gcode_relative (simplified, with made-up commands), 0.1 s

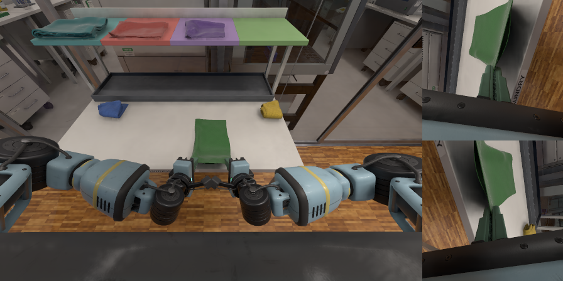R 451 -62 866, 84 20 -50, 51 0 86, 2. L 452 59 869, 85 -22 -49, -50 0 -87, 2. Base. Head 0 52. Camera 171 0 1346, 62 0 -78, 0 -100 0

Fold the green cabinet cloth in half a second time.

T1 G91 G1 X2.3 Y0.9 Z13.9 A0.0 B1.9 C0.0 S0.9
T2 G91 G1 X2.9 Y-0.1 Z15.6 A0.0 B2.2 C0.0 S0.5
